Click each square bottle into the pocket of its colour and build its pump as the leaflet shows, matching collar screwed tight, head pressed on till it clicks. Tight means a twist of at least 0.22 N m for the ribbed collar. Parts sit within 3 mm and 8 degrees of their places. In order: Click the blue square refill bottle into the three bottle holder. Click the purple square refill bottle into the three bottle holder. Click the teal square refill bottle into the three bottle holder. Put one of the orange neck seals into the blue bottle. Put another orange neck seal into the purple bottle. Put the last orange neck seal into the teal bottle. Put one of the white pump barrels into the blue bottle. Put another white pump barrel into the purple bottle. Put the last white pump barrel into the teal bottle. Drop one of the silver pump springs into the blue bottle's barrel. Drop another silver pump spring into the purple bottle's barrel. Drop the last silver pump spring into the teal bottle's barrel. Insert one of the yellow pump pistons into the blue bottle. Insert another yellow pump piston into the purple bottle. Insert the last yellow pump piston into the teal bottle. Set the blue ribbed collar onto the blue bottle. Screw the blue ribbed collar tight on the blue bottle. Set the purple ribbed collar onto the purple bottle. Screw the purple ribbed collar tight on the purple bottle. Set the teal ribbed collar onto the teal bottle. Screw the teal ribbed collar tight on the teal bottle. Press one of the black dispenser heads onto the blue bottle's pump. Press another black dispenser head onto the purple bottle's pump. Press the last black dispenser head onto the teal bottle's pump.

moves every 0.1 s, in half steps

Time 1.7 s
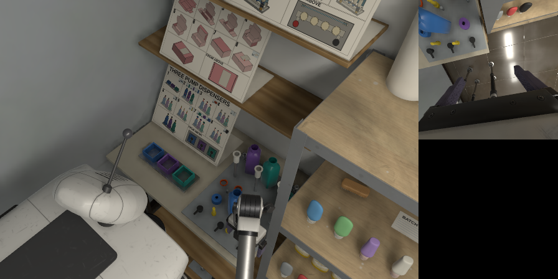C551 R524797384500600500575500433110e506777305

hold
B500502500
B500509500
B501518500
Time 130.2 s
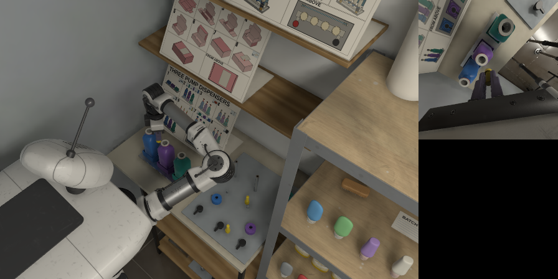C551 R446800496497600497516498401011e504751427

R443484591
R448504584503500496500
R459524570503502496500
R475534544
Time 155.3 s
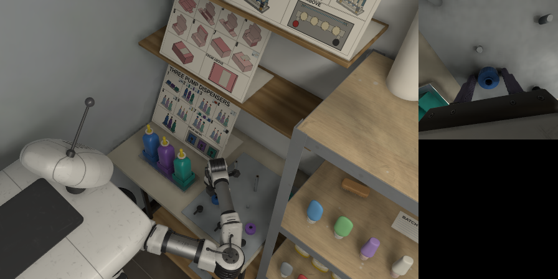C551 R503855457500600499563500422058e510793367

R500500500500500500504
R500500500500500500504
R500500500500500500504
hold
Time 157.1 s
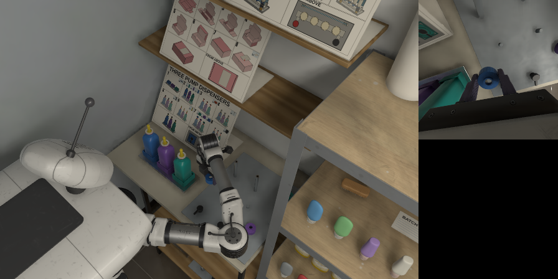C551 R496830470503600500568498427042e514782380

R456428569504488498500
R453432571504486498500
R449434573502486499500
R444438571502486499500
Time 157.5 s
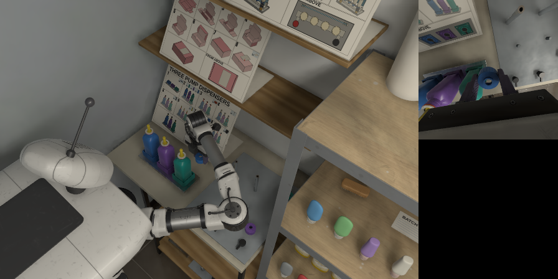C551 R486816485504600502575498434042e515773397

R438440567502484499500e484436580
R430444562502484499500e478432576
R422448559500484500500e475450580
R418454555499484503500e472468583
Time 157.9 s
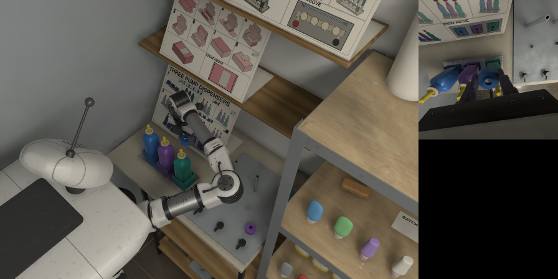C551 R470804498504600503582498443042e511761415

R414458552499484503500
R411460549499484503500
R407464547499484503500
R404470546496482502500
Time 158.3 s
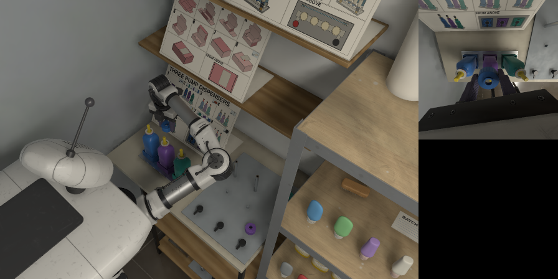C551 R451796508502600502588499453042e503755432

R404480546496482502500
R412500540497486504500
R427520532497488504500
R454532521498492501500
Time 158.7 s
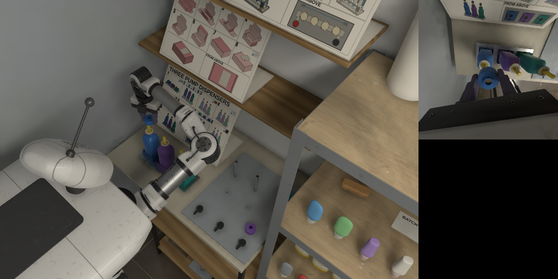C551 R434797516501600499593499463042e493754448

R480532510500496500500
R496520502
R500508500
hold
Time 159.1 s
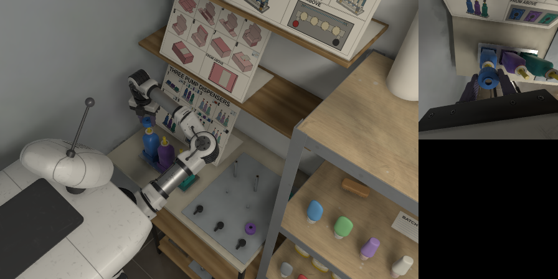C551 R433801516501600499593499463042e492756450

hold
R500504500
R500508500
R500512500
R500516500
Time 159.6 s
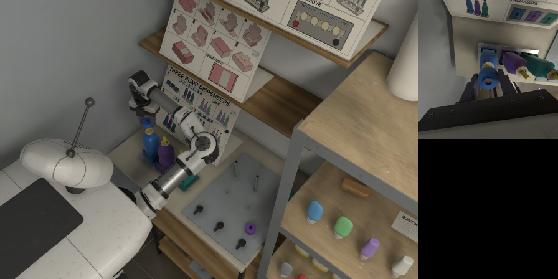C551 R433802516501600499593499463042e492757450

R500530500
R500542500
R500546500
R500540500503500501500
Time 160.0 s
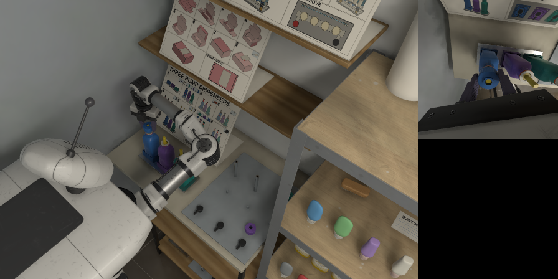C551 R433810516501600499593499463042e493760451

R502530499
R502518499
R500510500
hold
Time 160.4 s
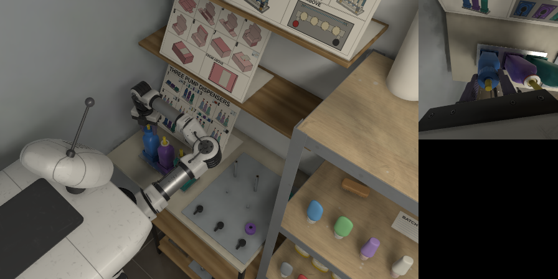C551 R433815516500600500593500464042e494763450

R500502500
hold
R500502500500508500500
R500502500500544500500
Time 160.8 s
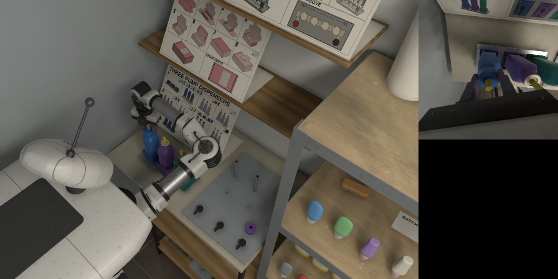C551 R433815516501600500591500458042e494763450

R500502500500586500500
R500502500500606500500
R500504500500610500500
R502504499500612500500
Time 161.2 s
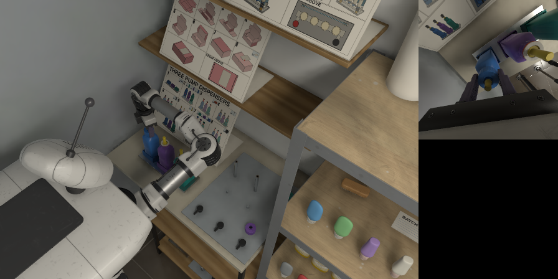C551 R433815516501600500537499407042e494758449

R502502499500612500500
R502502499500610500500
R502504499500610500500e501498497
R500502500500610500500
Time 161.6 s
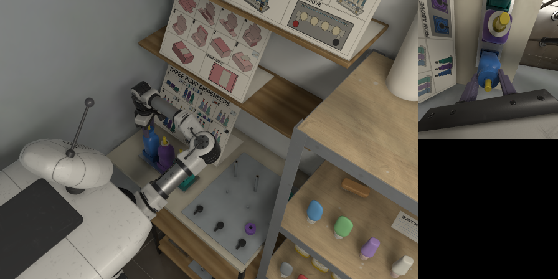C551 R433815516501600499459500409042e493754448

R500502500500610500500e503506501
R500502500500612500500e504508500
R500502500502612499500
R499502498502610499500e501498497
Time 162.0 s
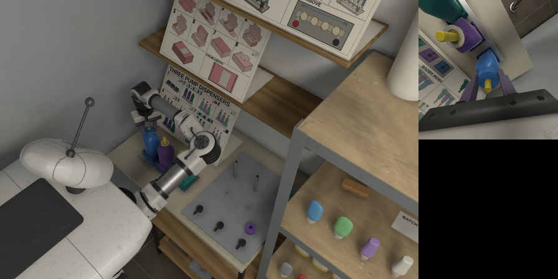C551 R433815515500600499406500467042e493754448

R500502500500610500500e502504499
R500500500500610500500e499496498
R500500500500612500500e501506502
R498500501500612500500e501504502
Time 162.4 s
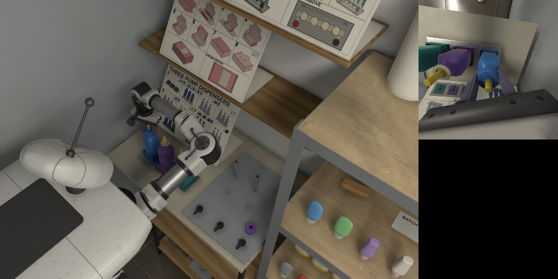C551 R433815515500600499411500546042e493754448

R498500501499610498500
R498500501499610498500e497500504
R500500500499610498500e501506502
R500502500500610500500e498498501
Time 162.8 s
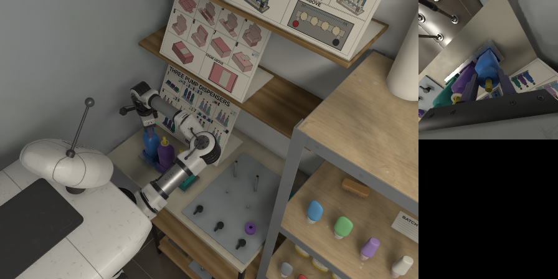C551 R433815515500600500471500596042e493754448

R500502500500612500500e501504502
R500502500499612498500
R501502502500604500514e493486499
R500502500500566500512
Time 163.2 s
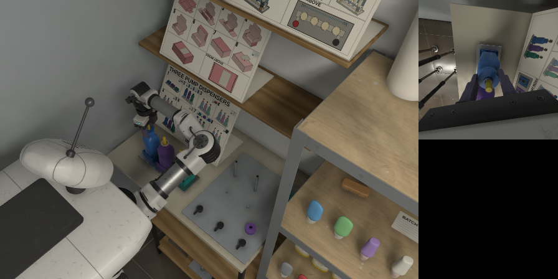C551 R433815516500600500545500589043e492752448

R500502500
R500500500498504501500
hold
R500500500
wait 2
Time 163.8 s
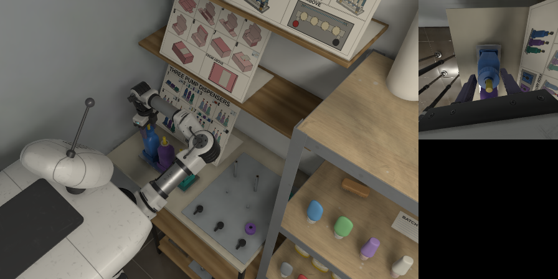C551 R433815516500600499549501587054e492752448

hold
R500500500501456497500
R501498502501412497500
R501498502499392498500
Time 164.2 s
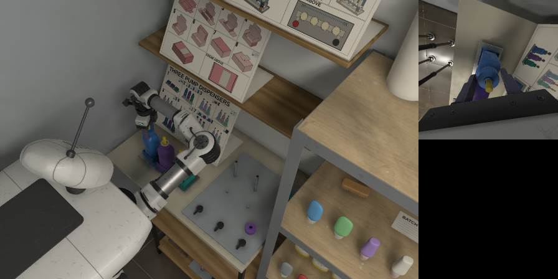C551 R433815516501600500511500599054e492754448

R503500501500392500500
R502500499500392500500
R502500499500392500500
R500500500500392500500e507532505
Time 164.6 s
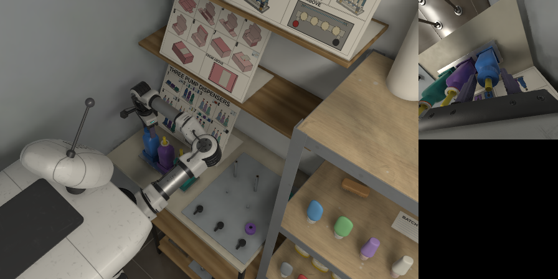C551 R433815516501600500437500577054e494759449

R500502500500392500500
R500502500500390500500
R502500499500390500500
R502500499500392500500
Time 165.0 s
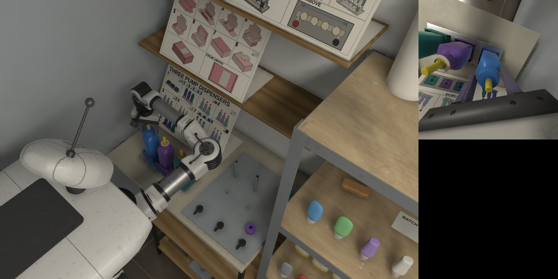C551 R433815516500600500400500509054e495765450

R500500500500392500500
R500500500500392500500
R501500502500392500500
R501500502500392500500
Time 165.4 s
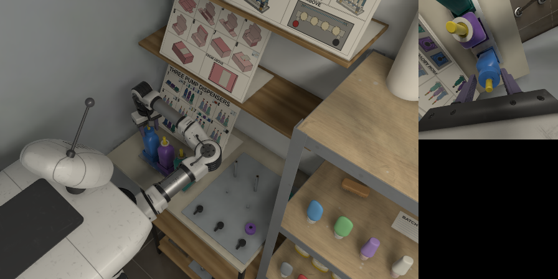C551 R433815516500600500424500435054e495769451

R500500500500392500500
R500500500500392500500e498494501
R500500500500392500500
R500500500500392500500
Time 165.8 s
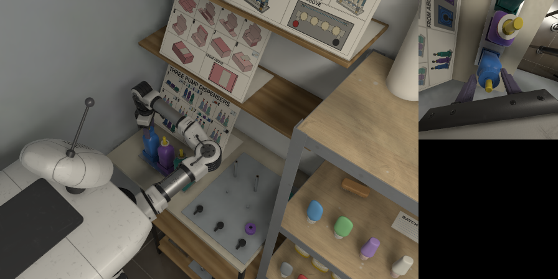C551 R433815516500600499492499400054e495769451

R498502501498392501500
R498500501500392500500e496490502
R498500501500390500500e500480496
R500498500500390500500
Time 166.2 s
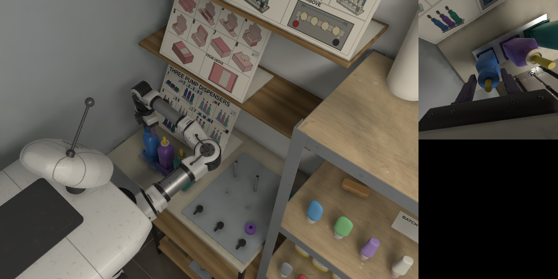C551 R433815516500600499566499425054e495769452

R500500500500392500500
R500500500500392500500
R500500500500400500493e497486499
R498500501500436500500
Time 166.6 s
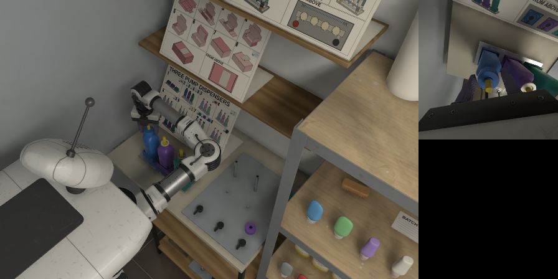C551 R433815516501600499599499488053e495769452

R500500500500476500500e500484496
R500500500500496500493
hold
R500500500500500500493
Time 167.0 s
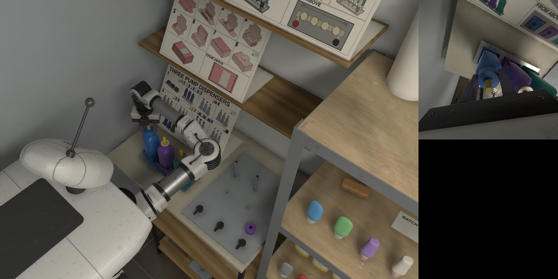C551 R433815516501600499600499493042e494767452

hold
hold
R500500500500508500504
R500500500500544500500
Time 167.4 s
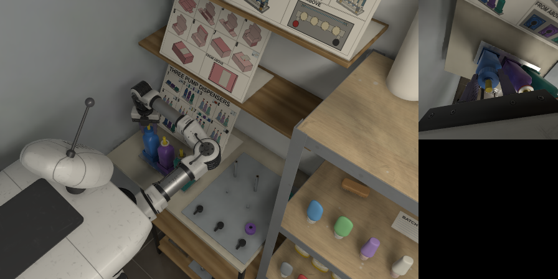C551 R433815516500600499599499488041e495767452

R500500500500584500500
R500500500500606500500
R500500500500610500500
R500500500500610500500
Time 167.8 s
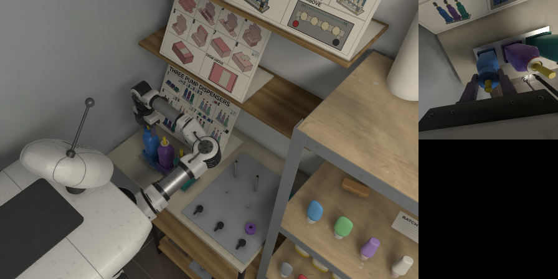C551 R433815516500600499564499423041e494763451

R500500500500608500500
R502500499500608500500
R500500500501610502500
R500500500500610500500
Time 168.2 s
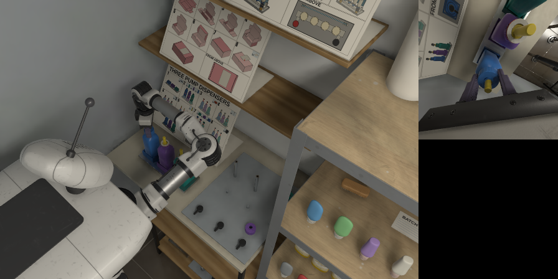C551 R433815516500600499489499401041e494758449

R500500500500610500500
R500500500502610499500
R500500500502608499500e503498496
R500500500502608499500
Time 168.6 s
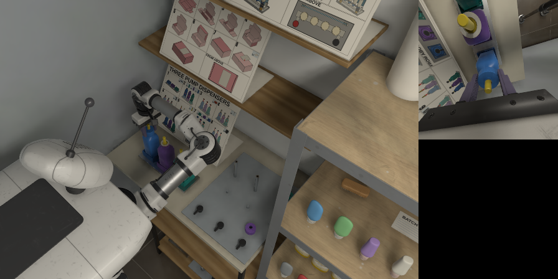C551 R433815516500600499422499438041e493754448

R500502500502610499500e500492496
R500500500502610499500e502504499
R500500500500610500500
R500500500500610500500e499496498
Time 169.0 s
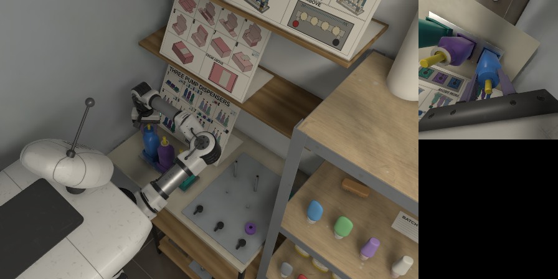C551 R433815516500600500401500513041e493754448

R500500500500608500500e502508504
R498502501500608500500
R498502501500610500500e499502503
R498500501502610499500e498508505
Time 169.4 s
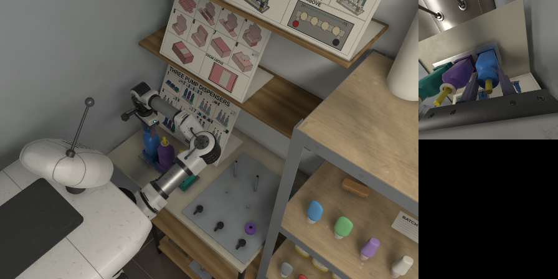C551 R433815516501600500440500580041e493754448

R500500500500610500500
R501500502500610500500e498498501
R500500500502610499500e501504502
R498502501502608499500
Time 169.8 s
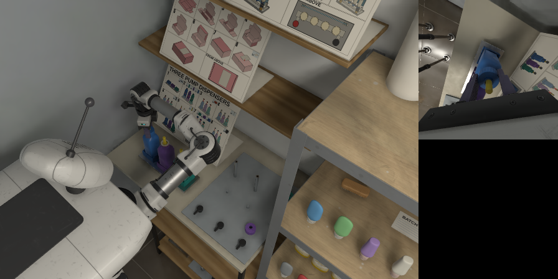C551 R433816516501600500516500599041e493755449

R501500502500602500514
R501500502500566500513
hold
hold
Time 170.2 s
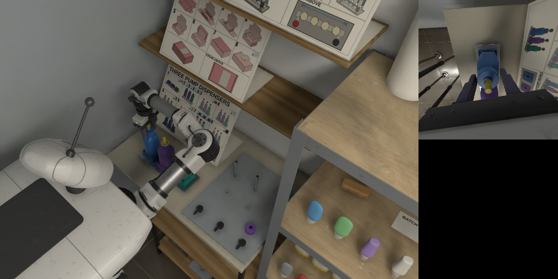C551 R433816516501600499552500585054e491751448

hold
hold
hold
hold
R499500498501456502500
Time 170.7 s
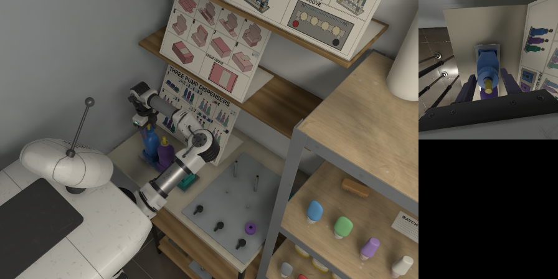C551 R433816516501600499552500586054e492751448

R499500498501412502500
R502500499500394500500e510536506
R502500499500392500500
R500500500500392500500
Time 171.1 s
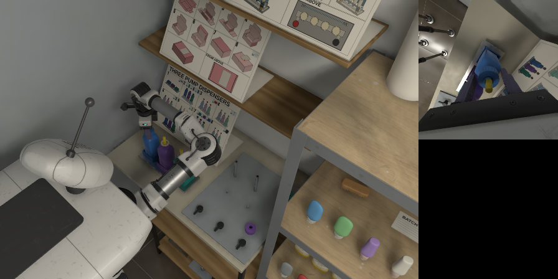C551 R433816516500600500484500599054e494758449

R500500500500392500500
R500500500499390498500
R502500499500390500500
R502500499500390500500
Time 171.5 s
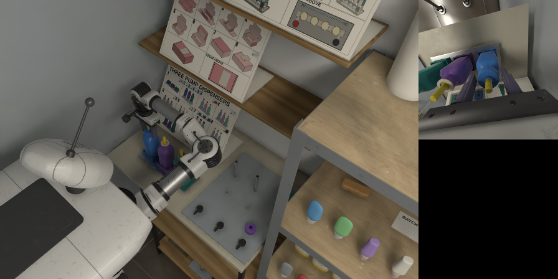C551 R433815516500600500418500558054e495762450

R502500499500392500500
R500500500500392500500
R501500502500390500500e503528505
R501502502500390500500
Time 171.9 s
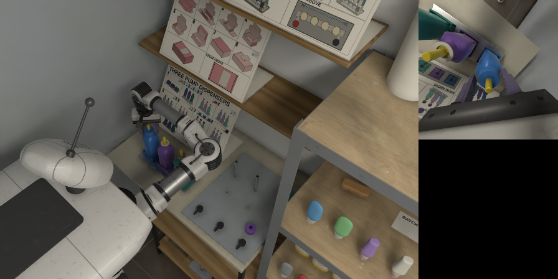C551 R433815515500600500402500482054e495767451

R501502502500392500500
R500500500500392500500
R500500500500390500500
R500500500500390500500e500498500
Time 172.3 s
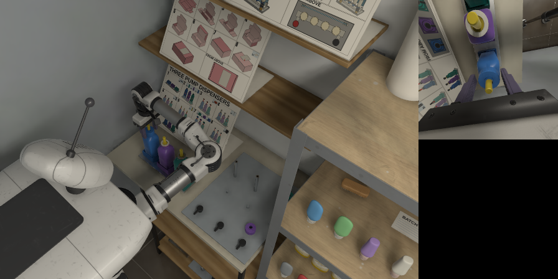C551 R433815516500600500436500423054e495771452

R500500500500390500500e499486498
R500500500500392500500
R498500501500392500500
R499500503500390500500
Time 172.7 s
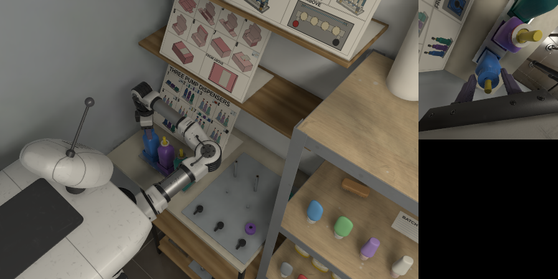C551 R433815516500600499521499402054e495770452

R498500501500390500500e498496501
R500500500500392500500e500482496
R500500500500392500500
R500500500500390500500
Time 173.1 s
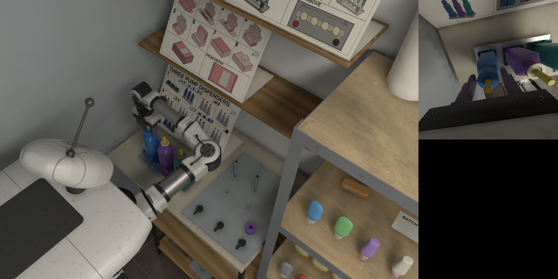C551 R433815516500600500584499446054e495770452

R498500501500398500493
R500500500500436500500
R499500498500476500500
R500500500500496500504
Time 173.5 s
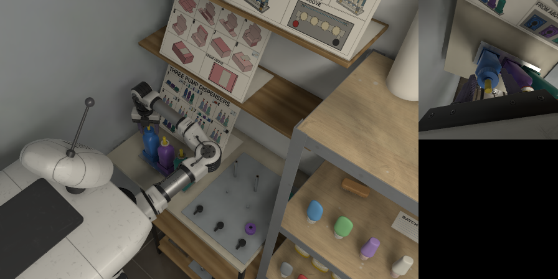C551 R433816516500600500600500492054e495772452

R500500500
R500500500500500500493
hold
hold
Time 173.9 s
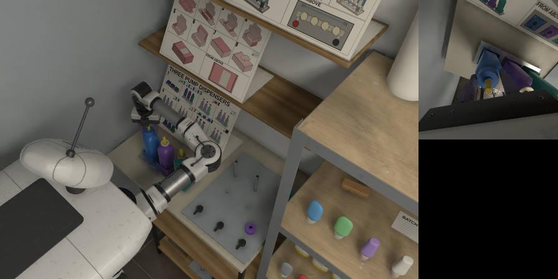C551 R433816516500600500600500493048e495772452

hold
hold
R500500500500500500493
hold
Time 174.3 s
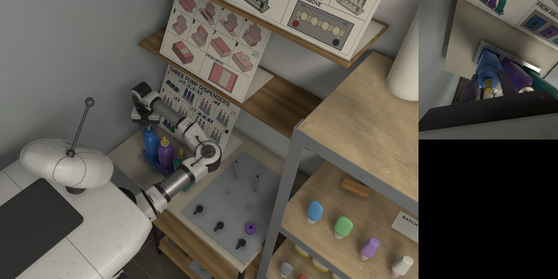C551 R433816516500600500600500493042e495772452

R500500500500508500500
R500500500500544500500
R500500500500584500500
R500500500500604500500
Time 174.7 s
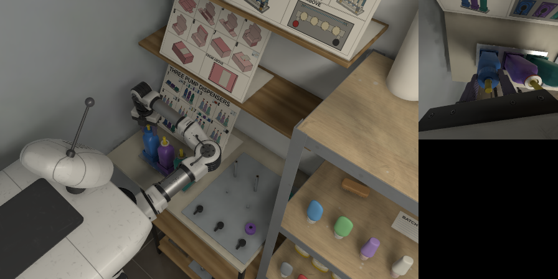C551 R433816516501600499589499454042e495770452

R500500500500608500500
R502500499500610500500
R502500499500610500500
R500500500500610500500
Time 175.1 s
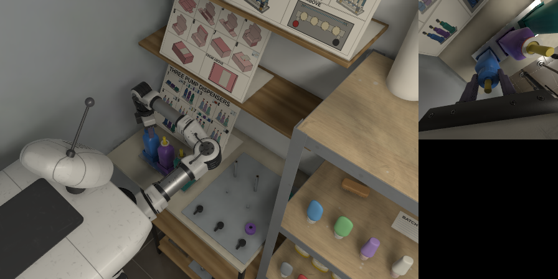C551 R433816516500600499529499404042e495766451

R500500500500610500500
R500500500500610500500
R502500499502608499500e499482494
R502500499502608499500
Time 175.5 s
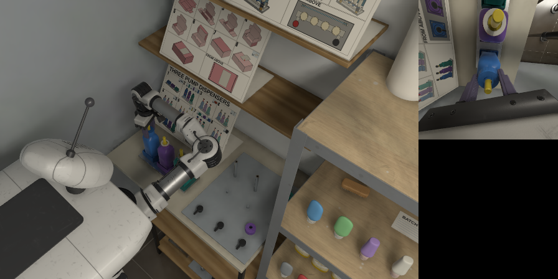C551 R433816516500600499452499412042e494761450

R500500500502610499500
R500500500500610500500
R500500500500610500500
R500500500502608499500
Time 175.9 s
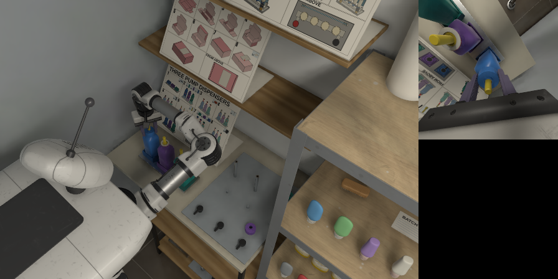C551 R433816515500600499403499474042e494756448

R500500500501608497500e494478496
R500500500499610498500e499502503
R500500500500610500500
R500500500500610500500e497492499
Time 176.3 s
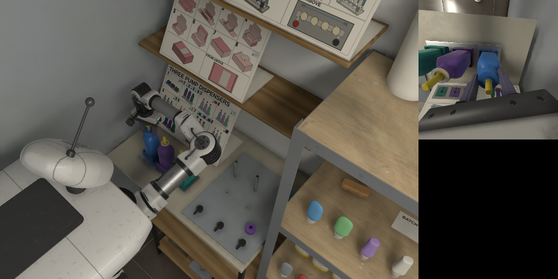C551 R433816515500600500414500551042e493754448

R500500500499610498500e498506505
R498502501499608498500
R500500500499608498500e499502503
R500500500500610500500e498506505
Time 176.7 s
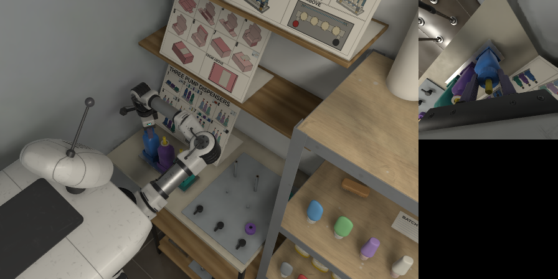C551 R433816516500600500476500597042e493754448

R500502500500610500500
R500500500500610500500
R498500501500602500515e490476498
R500500500500564500512
